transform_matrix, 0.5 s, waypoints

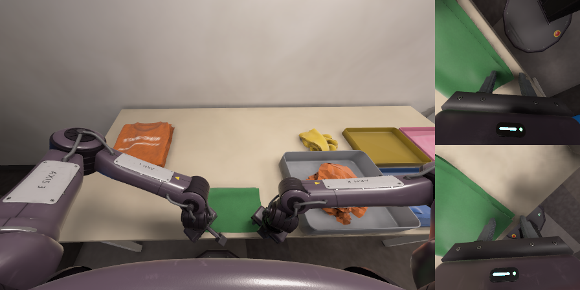R 268 -169 15, 6 5 -100, -70 -71 -7, 53. L 270 50 14, 6 -4 -100, -73 67 -7, 49. Base. Head 0 50. Camera 133 -1 680, 64 0 -77, 0 -100 0
right matrix: 0.710 -0.702 0.056 0.268 -0.705 -0.708 0.049 -0.169 0.005 -0.074 -0.997 0.015; gripper: 0.053
left matrix: -0.676 -0.735 0.055 0.270 -0.737 0.675 -0.041 0.050 -0.007 -0.068 -0.998 0.014; gripper: 0.049
base: 0.000 0.000 0.000
head: 0.001 0.874

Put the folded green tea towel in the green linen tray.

right matrix: 0.709 -0.704 0.047 0.242 -0.705 -0.707 0.049 -0.169 -0.001 -0.067 -0.998 0.012
left matrix: -0.676 -0.735 0.045 0.246 -0.737 0.675 -0.036 0.051 -0.004 -0.057 -0.998 0.011
